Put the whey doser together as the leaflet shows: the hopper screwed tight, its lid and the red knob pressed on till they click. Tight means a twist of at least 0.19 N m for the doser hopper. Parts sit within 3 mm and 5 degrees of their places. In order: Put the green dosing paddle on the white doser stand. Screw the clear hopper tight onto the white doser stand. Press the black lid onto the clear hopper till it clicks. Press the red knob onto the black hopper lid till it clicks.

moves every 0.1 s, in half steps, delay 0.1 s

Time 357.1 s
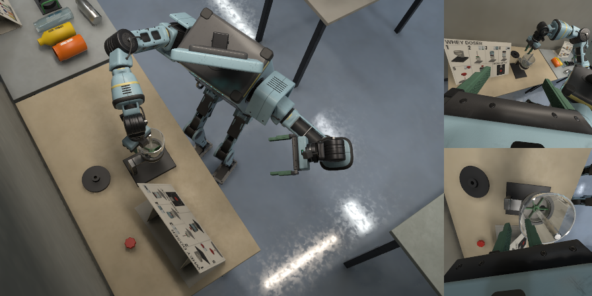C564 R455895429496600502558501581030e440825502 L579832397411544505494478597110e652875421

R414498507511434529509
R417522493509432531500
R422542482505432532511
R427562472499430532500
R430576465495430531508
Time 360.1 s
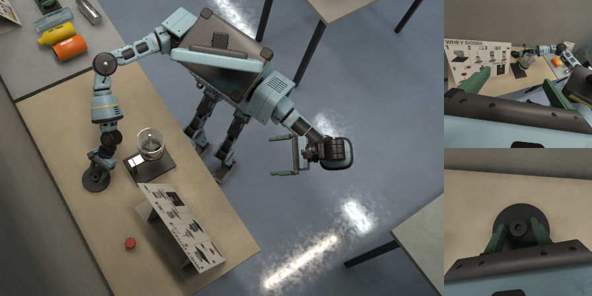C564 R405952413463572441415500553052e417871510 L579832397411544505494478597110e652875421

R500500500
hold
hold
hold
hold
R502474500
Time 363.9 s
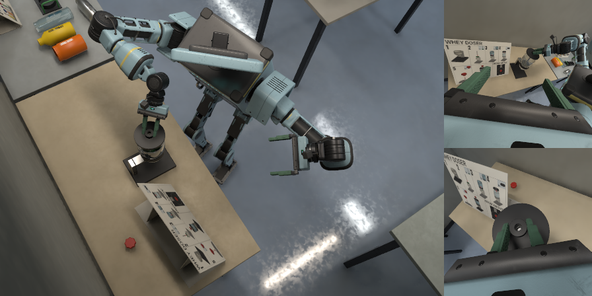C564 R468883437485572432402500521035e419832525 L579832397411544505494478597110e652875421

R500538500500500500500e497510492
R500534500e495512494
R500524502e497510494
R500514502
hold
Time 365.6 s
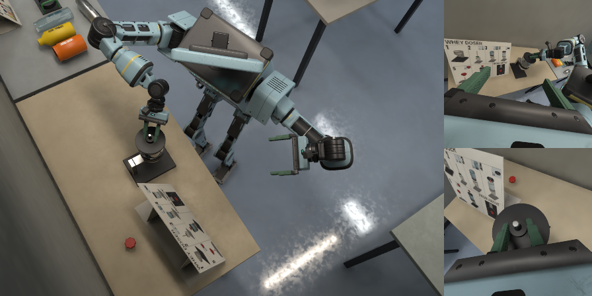C564 R468894437485571432402500521035e418837523 L579832398411544505494478597110e652875421

R500522498
R500524498
R500502498500500500500
R500502498502500500500
hold
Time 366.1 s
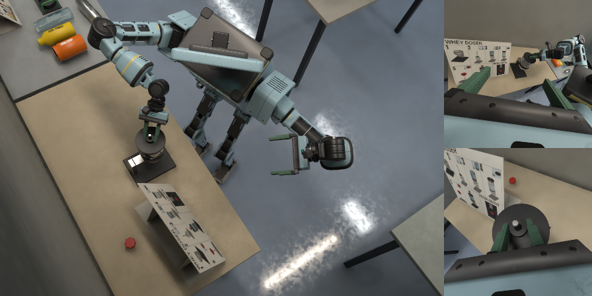C564 R468894437485571431402499521035e418838523 L579832398411544505494478597110e652876421

hold
hold
hold
R502498498504500498500
R502496498
hold
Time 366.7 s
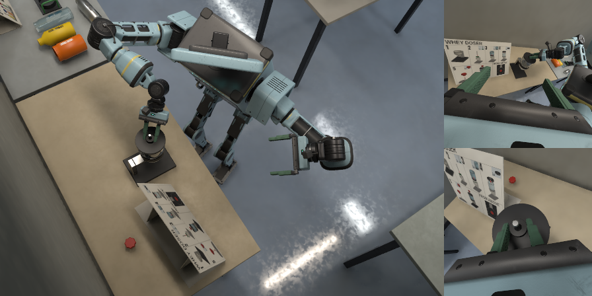C564 R468894437485572432402500521035e418838523 L579832397411544505494478597110e652875421

hold
hold
R500500500500500500500
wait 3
R502500500500500500515
R502500500500500500514
R500500500
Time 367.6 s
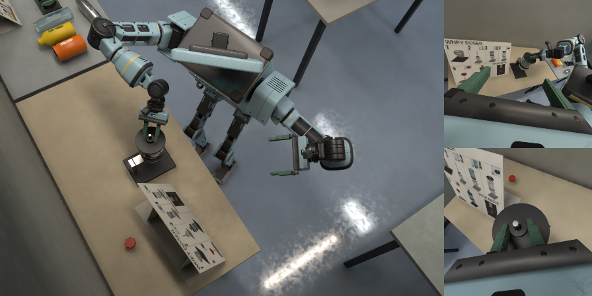C564 R468894437486572432402500520043e418838522 L579832397411544505494478597110e652875421

hold
R500494504
R501476512
R502458516498500500507
R497446508
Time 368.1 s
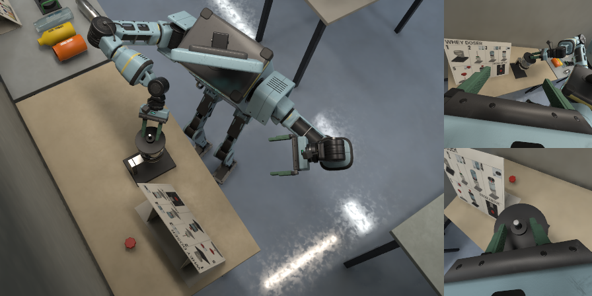C564 R468891438486572432402500521050e418837524 L579832397411544505494478597110e652875421

R491444487498502500513e507474513
R479456454496502500500e511482495
R473472433496500500504
R471486433
R476490444496500500500
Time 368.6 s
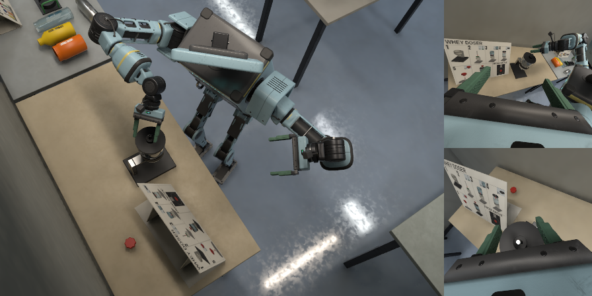C564 R462879427485570431402500521073e420833523 L579832397411544505494478597110e652875421

R481494458
R489496471
R494498485
hold
hold
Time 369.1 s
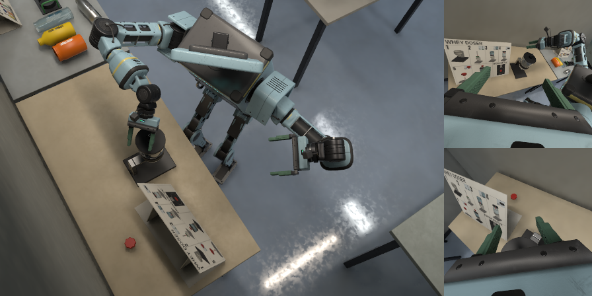C564 R460878420485569430402500521073e420835520 L579832397411544505494478597110e652875421

hold
B501500503
B506503513
B514506530
B521510546
B527513559
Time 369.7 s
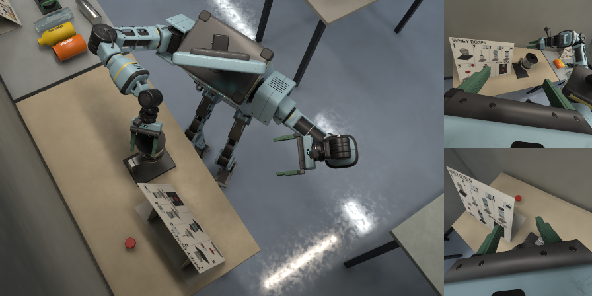C564 R465878412489569428401500515073e420835512 L585831396410544499489478597110e656875423

R500502496500502502500 B530515565
B530514566
R502498500500500500500 B527513562
B523511553
R499498504 B517508538
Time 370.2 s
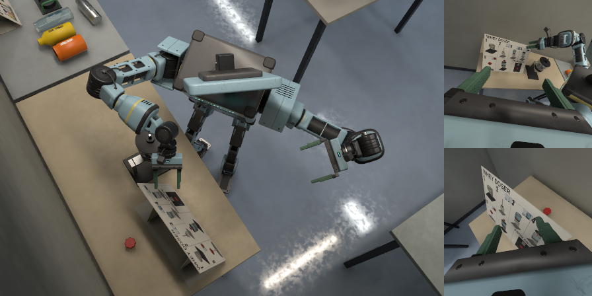C564 R492879378505569428400500493073e425834466 L613832390413544479466478591110e675876434

B509504521
hold
hold
hold
hold
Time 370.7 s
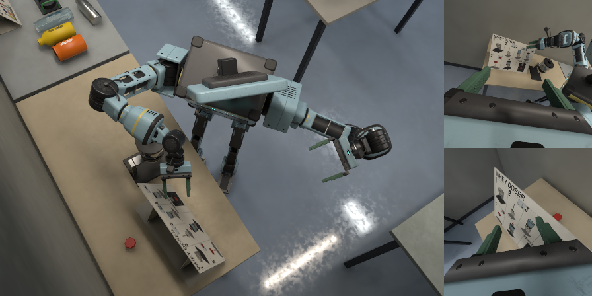C564 R499878373509569428401500487073e429834452 L619832391414544474462478590110e680875438

hold
hold
hold
R483498486500498500500
R463498466500496500500
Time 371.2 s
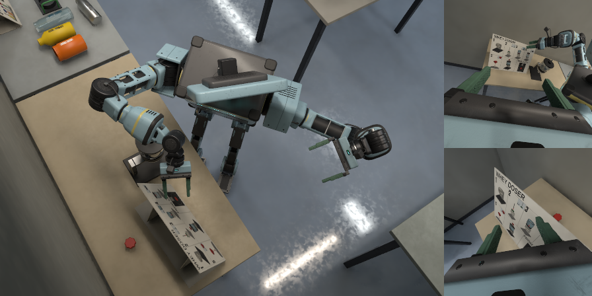C564 R498878371509569428401500487073e428835452 L619832391414544474462478590110e680875438

R445500447500494500500
R431502436502494500500
R421506429502492500500e483526504
R415512428500490500500e485528501
R412526431500490500500
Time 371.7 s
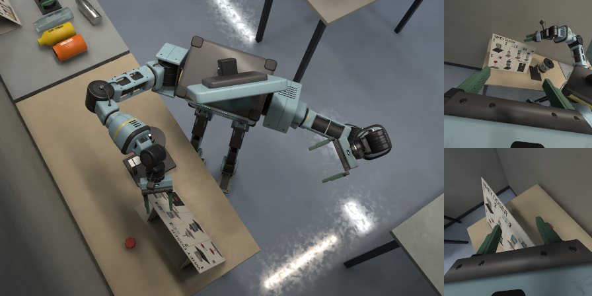C564 R482879356514570430402500481073e424840453 L619832391414544474461478590110e680875438

R412542437500490500500
R417560445500488500500
R421574452500488500500
R432588465500488500500
R444598476500486502500
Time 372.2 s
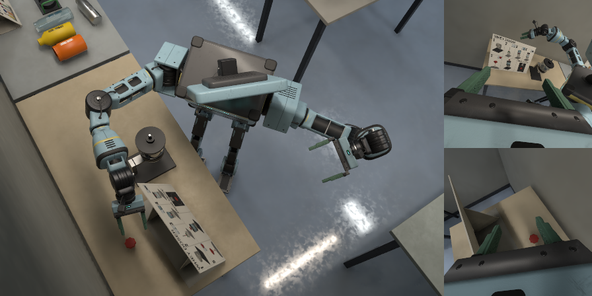C564 R459894341521571433404500471073e421854451 L619832391414544474461478590110e680875438

R456606487500486502500
R466610498502488500500
R478610507502488500500e498556501
R490606514500488500500
R498594516500490500500
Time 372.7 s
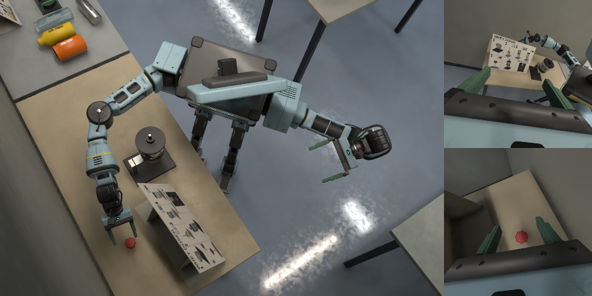C564 R450923339529572436409500459073e420871450 L619832391414545474461478590110e680875438

R502578517500492500500
R505560514500494500500
R505544512500496500500
R503524505
R501508502
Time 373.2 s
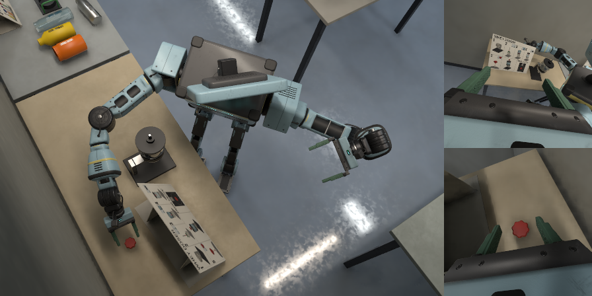C564 R451941343533572438411500453073e420883451 L619832391414544474462478590110e680875438

hold
hold
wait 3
R502520492502500500496
R505542487501498502492
R509554488
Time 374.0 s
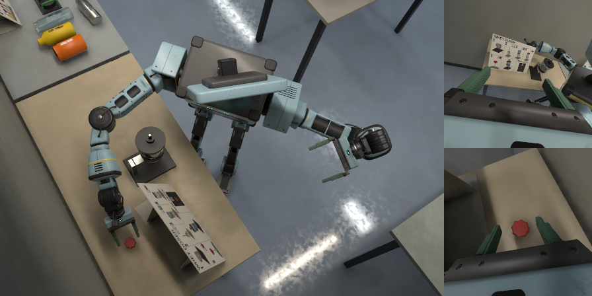C564 R451942343532572439411500454069e421883450 L619832391414544474462478590110e680875438

R504550491
R503540495
R502528499
R502514500
R500504500500500500503
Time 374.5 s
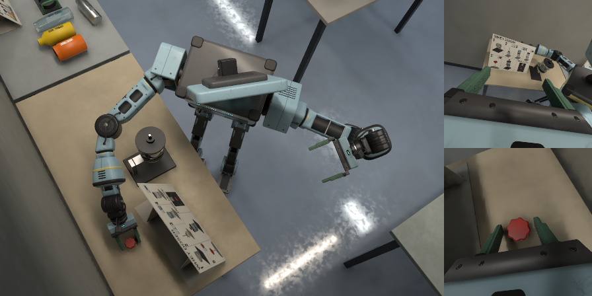C564 R452954341533572439412500453065e426891447 L619832391414544474462478590110e680875438

hold
R500500500500500500466
hold
hold
hold
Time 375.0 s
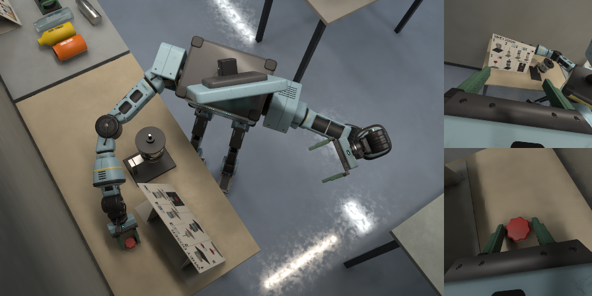C564 R452954341533572439412500453051e426891447 L619832391414544474462478590110e680875438

hold
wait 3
R498476500
R494448501500502500500
R485420503500504500500
R480404507500504500500
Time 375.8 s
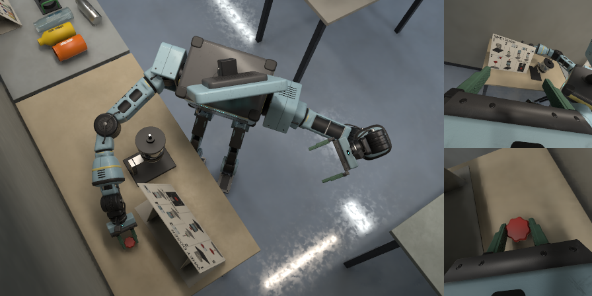C564 R452949341532572439412500453045e424888448 L619832391414544474462478590110e680875438

R475386510500506500500e469430519
R478380513500506500500e472428522
R494378517500508498500e478428523
R511380523500508498500e482430522
R526384529502508500500e486434523
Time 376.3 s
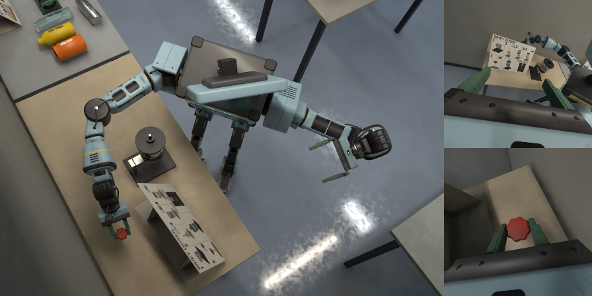C564 R447916344528572436409500460045e416866455 L619832391414544474462478590110e680875438

R538386532502508500500e490440522
R551392535500506500500e498436516
R560400539500506500500e502440517
R570410544500508500500e508442510
R577420548500508500500
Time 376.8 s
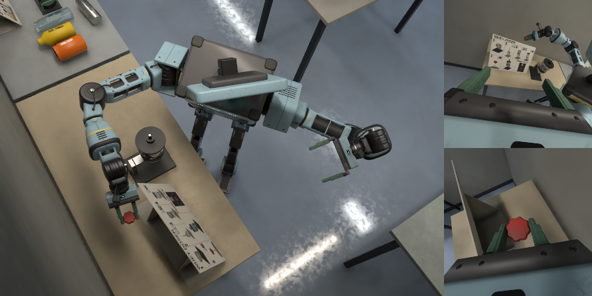C564 R458889353524572435406500465045e414853460 L619831391414544474461478590110e680875438

R584432551502508500500
R583444555500510500500
R575470553500508500500
R564486549500506498500
R550498539502506499500
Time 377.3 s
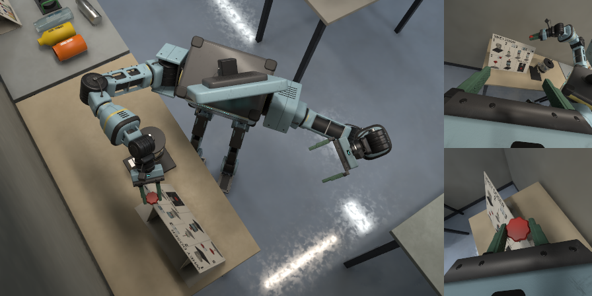C564 R479873367518572433404499473045e418840461 L619832391414544474462478590110e680875438

R536500529e511480498
R521500515500502500500
hold
hold
hold
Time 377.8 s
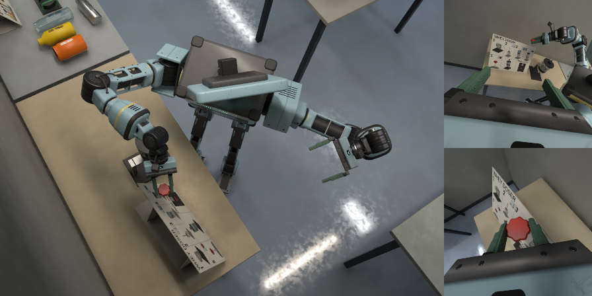C564 R487873373516572433403500477045e420837461 L619832391414544474462478590110e680875438

R500500500 B499500499
B493500490
B482499475
B470499458
B460499445
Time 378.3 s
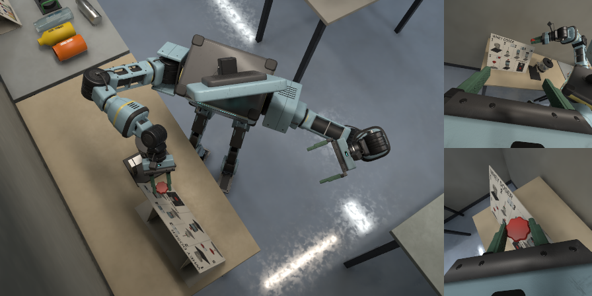C564 R484874377514573433402500480045e420837468 L616832390413545477465477591110e679875437

R501496508 B453499436
B451499433
B454500436
B460500444
B470499458
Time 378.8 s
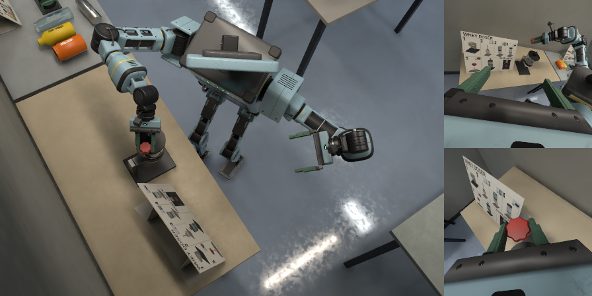C564 R465873419498572431400500503045e423837521 L597832402411545497486478597110e668875431

B481499474
hold
hold
hold
hold
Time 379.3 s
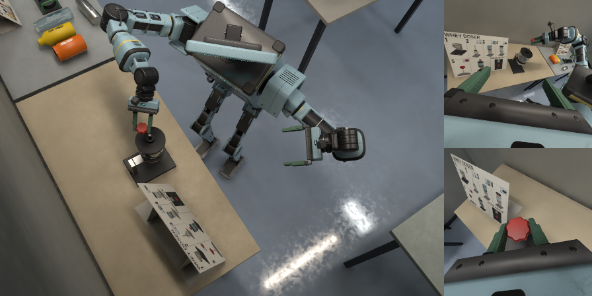C564 R461873435492572431401500511045e427837540 L591832406411544505494478597110e664875430

hold
hold
hold
hold
R512494519500504500500
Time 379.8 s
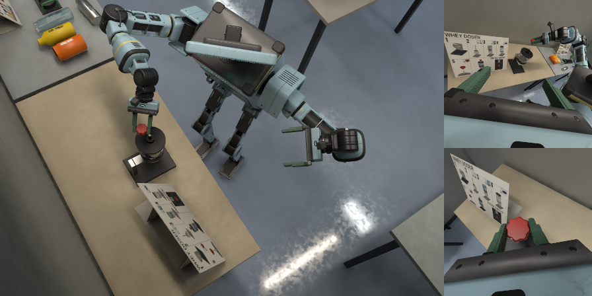C564 R461873434492572431401500511045e427837540 L591832406411544505494478597110e664875430

R526490539500508500500
R536504550500512500500
R536526550500512500500
R526538537500508500500
R517536524502506500500e498500502
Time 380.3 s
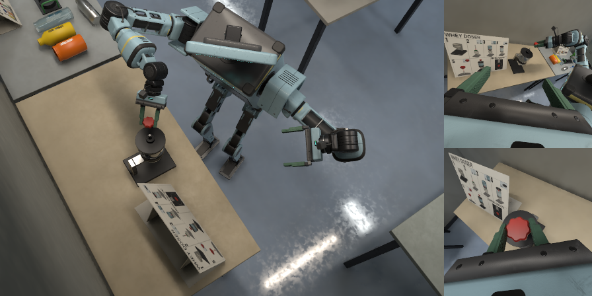C564 R468874444487572432402500519045e427835543 L591832406411544505494478597110e664875430

R509522513e502494500
R504506504e500498500
Re498502500
hold
hold
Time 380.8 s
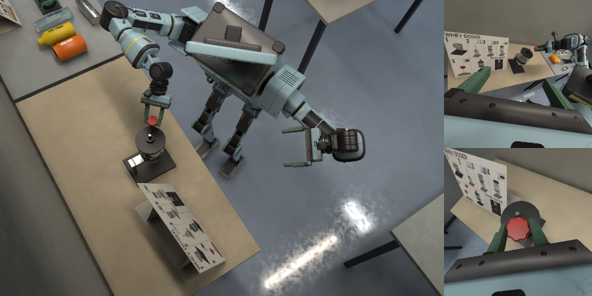C564 R470879447485573433402500521045e427835543 L591832406411544505494478597110e664876430

hold
hold
R496500480
R490500461498500500500
R489500451
R491502453
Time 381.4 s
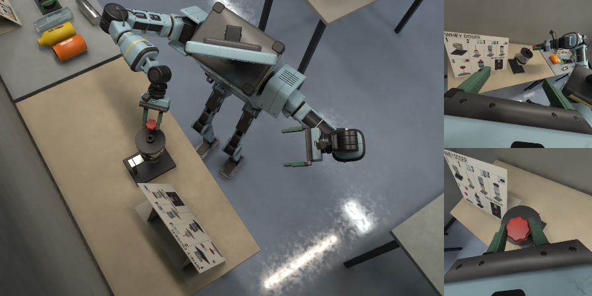C564 R468879442485572432402500521045e428835540 L591832406411544505494478597110e664875430

R494508466
R496512482e505500487
R497510494
hold
hold
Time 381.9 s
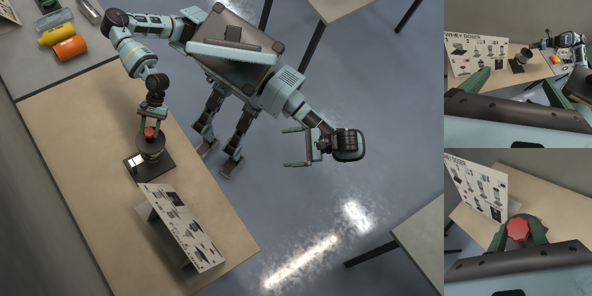C564 R467881436485572432402500521045e429836535 L591832406411544505494478597110e664875430

hold
R502502500
R502506500
R502508500
R502510502
R500510502
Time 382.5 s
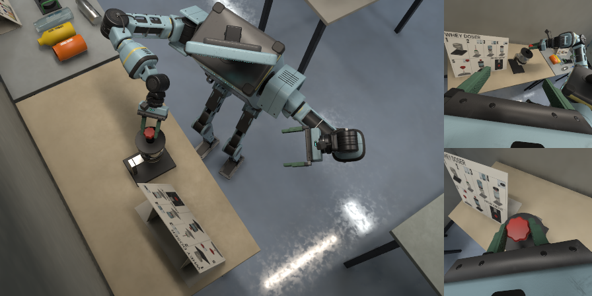C564 R468883436485572432402500521045e429837534 L591832406411544505494478597110e664875430

R500510500
R500510500
R500510500
R500510500
R500510500
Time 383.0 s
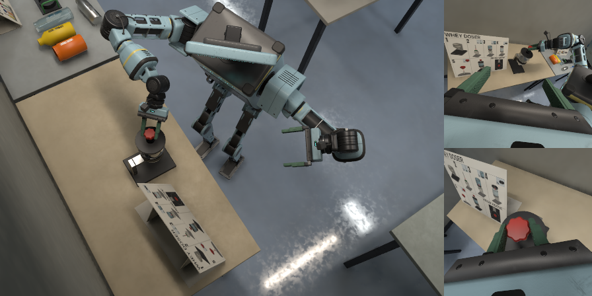C564 R467885436485572432402500521045e429838534 L591832406411544505494478597110e664875430

R500512502502498500500
R500516500
R500518500502500500500
R500500500
R500500500502500500500
hold
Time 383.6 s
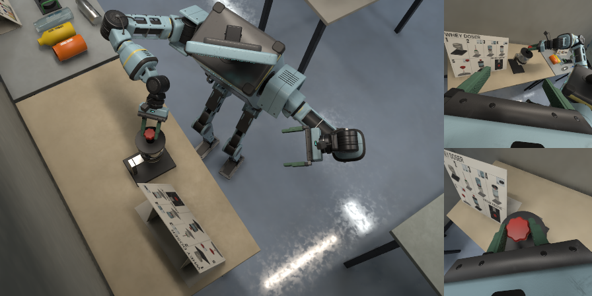C564 R467885436485572432402500521045e428839534 L591832406411544505494478597110e664876430

hold
hold
hold
R502500500502500500514
hold
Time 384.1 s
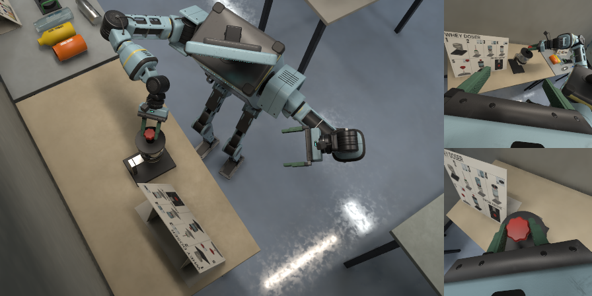C564 R468886436485572432402500521052e429839534 L591832406411544505494478597110e664875430

R500500500500500500500
hold
R501494506
R504482518
R508464535500500500505
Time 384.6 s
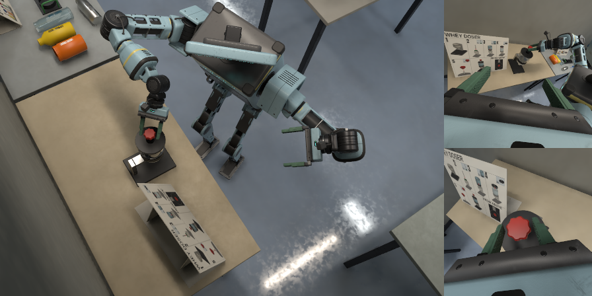C564 R468884437485572433402500521059e428838535 L591832406411544505494478597110e664875430

R512450551
R513444561500500500513
R513444563e502470554
R513448561500500500504e499482548
R514454555e494498535
